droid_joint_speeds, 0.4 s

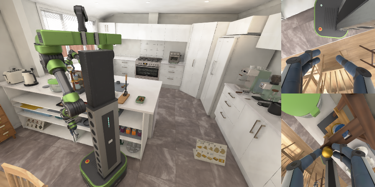R joints -1 61 50 39 -100 111, 771 -138 1222, -1 -1 -100, -15 -99 1, 25, tips 0 -24 144, 12 18 146, -12 19 146. L joints -4 -51 116 3 -105 4, 37 219 840, 0 0 -100, -100 0 0, 40, tips 0 29 145, 12 -28 146, -12 -28 146. Torso joints 767. Base. Camera -902 491 1675, 55 -71 -44, -78 -62 4

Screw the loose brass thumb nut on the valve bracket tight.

[-0.02, 0.26, -0.50, -0.05, -0.21, -0.64, 0.85, 0.000, 0.002, 0.004, 0.000, -0.008, 0.003, 0.000, -0.009, 0.001, -0.02, 0.00, 0.00, 0.01, 0.00, 0.02, 0.68, 0.000, 0.000, 0.000, 0.000, 0.000, 0.000, 0.000, 0.000, 0.000, 0.000, 0.000, 0.000, 0.000]
